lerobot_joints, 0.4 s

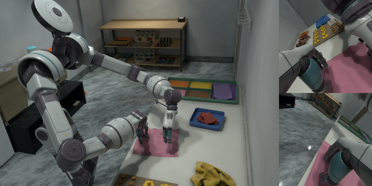R joints 60 42 -72 110 72 -54 -29, 518 -11 21, 0 0 -100, 7 100 0, 43, tips 21 26 153, 29 90 155, 6 90 154. L joints 72 25 -69 83 84 -63 -43, 692 -59 75, 0 1 -100, -1 100 1, 43, tips 21 -26 153, 30 -90 155, 6 -90 154. Torso joints 531. Base. Camera 842 -1306 1024, -21 87 -45, 98 20 -7
{"right_j1.pos": 59.7, "right_j2.pos": 42.1, "right_j3.pos": -71.9, "right_j4.pos": 110.0, "right_j5.pos": 71.6, "right_j6.pos": -54.3, "right_j7.pos": -28.8, "right_grip.pos": 37, "right_thumb_x.pos": 21.0, "right_thumb_y.pos": 25.9, "right_thumb_z.pos": 153.1, "right_index_x.pos": 29.5, "right_index_y.pos": 89.8, "right_index_z.pos": 154.6, "right_middle_x.pos": 5.5, "right_middle_y.pos": 89.8, "right_middle_z.pos": 154.3, "left_j1.pos": 71.7, "left_j2.pos": 25.0, "left_j3.pos": -68.8, "left_j4.pos": 82.7, "left_j5.pos": 83.8, "left_j6.pos": -62.9, "left_j7.pos": -43.1, "left_grip.pos": 36, "left_thumb_x.pos": 21.0, "left_thumb_y.pos": -26.4, "left_thumb_z.pos": 152.9, "left_index_x.pos": 30.2, "left_index_y.pos": -89.8, "left_index_z.pos": 154.5, "left_middle_x.pos": 5.7, "left_middle_y.pos": -89.9, "left_middle_z.pos": 154.0, "t1.pos": 530.8, "forward.pos": 0.0, "left.pos": 0.0, "turn_left.pos": 0.0}

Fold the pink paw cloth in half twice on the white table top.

{"right_j1.pos": 59.7, "right_j2.pos": 42.1, "right_j3.pos": -72.0, "right_j4.pos": 109.9, "right_j5.pos": 71.1, "right_j6.pos": -54.4, "right_j7.pos": -28.5, "right_grip.pos": 37, "right_thumb_x.pos": 21.2, "right_thumb_y.pos": 25.7, "right_thumb_z.pos": 153.2, "right_index_x.pos": 30.5, "right_index_y.pos": 90.9, "right_index_z.pos": 154.6, "right_middle_x.pos": 5.5, "right_middle_y.pos": 89.9, "right_middle_z.pos": 154.3, "left_j1.pos": 71.6, "left_j2.pos": 29.3, "left_j3.pos": -67.6, "left_j4.pos": 83.0, "left_j5.pos": 85.4, "left_j6.pos": -61.8, "left_j7.pos": -43.5, "left_grip.pos": 36, "left_thumb_x.pos": 21.2, "left_thumb_y.pos": -26.8, "left_thumb_z.pos": 152.9, "left_index_x.pos": 30.2, "left_index_y.pos": -89.6, "left_index_z.pos": 154.5, "left_middle_x.pos": 5.8, "left_middle_y.pos": -90.0, "left_middle_z.pos": 154.0, "t1.pos": 530.6, "forward.pos": 0.1, "left.pos": -0.2, "turn_left.pos": 0.0}
